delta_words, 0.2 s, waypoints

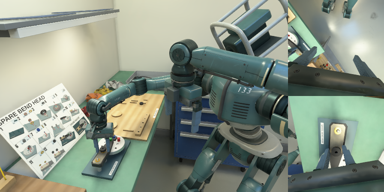R -203 579 692, 0 100 -1, -100 0 -6, 36. L 101 335 528, 0 100 0, 53 0 -85, 110. Base. Camera 662, -2 43 90, 100 4 0

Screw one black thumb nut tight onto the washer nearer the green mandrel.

R right 0 ccw 28 L right 0
